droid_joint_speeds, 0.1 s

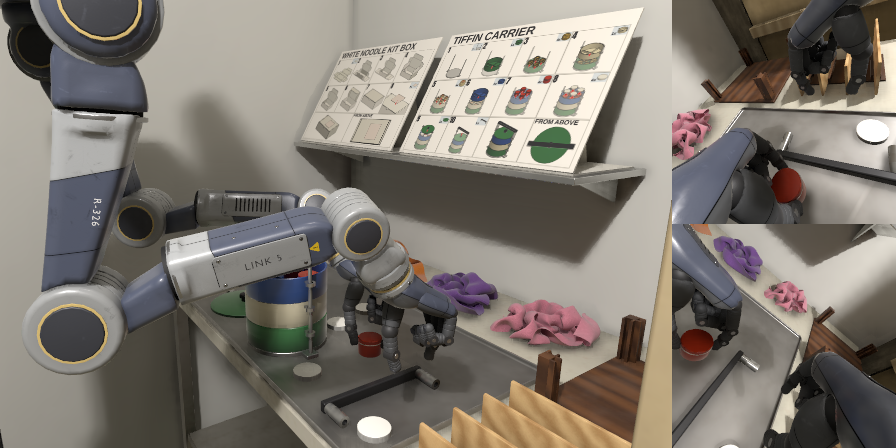R joints 9 -5 10 107 13 -67 -20, 426 -280 902, 0 0 -100, 100 0 0, 29, tips 15 17 124, 15 77 126, 6 44 74, -10 40 66, -21 39 59. L joints -31 27 -2 62 27 -57 -20, 459 -143 862, -20 -17 -97, -65 76 0, 20, tips 15 -22 124, 16 -71 125, 7 -43 69, -10 -40 61, -21 -40 55. Torso joints 704. Base. Camera -9 -741 1240, 54 81 -23, 83 -55 0

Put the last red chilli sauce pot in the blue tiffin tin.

[0.00, 0.00, 0.00, 0.00, 0.00, 0.00, 0.00, 0.70, 0.000, 0.000, 0.000, 0.000, 0.000, 0.000, 0.000, 0.000, 0.000, 0.000, 0.000, 0.000, 0.000, 0.000, 0.000, 0.25, -0.08, 0.05, 0.75, -0.04, -0.70, 0.08, 0.95, 0.000, 0.000, 0.000, 0.000, 0.000, 0.000, 0.000, -0.001, -0.014, 0.000, -0.001, -0.014, 0.000, 0.000, 0.000, 0.000, 0.000, 0.000, 0.00]
